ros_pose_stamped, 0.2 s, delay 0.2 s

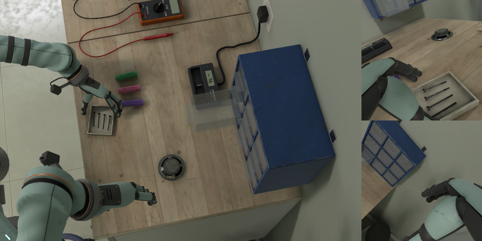R 441 14 484, 0 0 -100, 100 0 0, 81, tips 13 -10 103, 18 89 104, 3 89 105. L 391 391 24, -8 -48 -87, -97 25 -4, 81, tips 12 11 103, 18 -89 104, 4 -90 106. Camera 501 -209 1427, 7 35 -93, 98 -19 0
right_pose: {position: {x: 0.4407, y: 0.0144, z: 0.4844}, orientation: {x: -0.707, y: -0.707, z: 0.001, w: 0.000}}
right_gripper: {position: 0.0806}
right_thumb: {thumb_x: 0.0126, thumb_y: -0.0102, thumb_z: 0.1033}
right_index: {index_x: 0.0178, index_y: 0.0890, index_z: 0.1043}
right_middle: {middle_x: 0.0034, middle_y: 0.0894, middle_z: 0.1053}
left_pose: {position: {x: 0.3911, y: 0.3910, z: 0.0237}, orientation: {x: 0.590, y: -0.767, z: 0.173, w: 0.187}}
left_gripper: {position: 0.0806}
left_thumb: {thumb_x: 0.0124, thumb_y: 0.0107, thumb_z: 0.1028}
left_index: {index_x: 0.0181, index_y: -0.0891, index_z: 0.1042}
left_middle: {middle_x: 0.0035, middle_y: -0.0898, middle_z: 0.1056}

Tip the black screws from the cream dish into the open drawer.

right_pose: {position: {x: 0.4407, y: 0.0144, z: 0.4843}, orientation: {x: -0.707, y: -0.707, z: 0.001, w: 0.000}}
left_pose: {position: {x: 0.3915, y: 0.3914, z: 0.0119}, orientation: {x: 0.590, y: -0.767, z: 0.172, w: 0.186}}
left_gripper: {position: 0.0717}
left_thumb: {thumb_x: 0.0124, thumb_y: -0.0003, thumb_z: 0.1048}
left_index: {index_x: 0.0181, index_y: -0.0841, index_z: 0.1052}
left_middle: {middle_x: 0.0035, middle_y: -0.0848, middle_z: 0.1056}
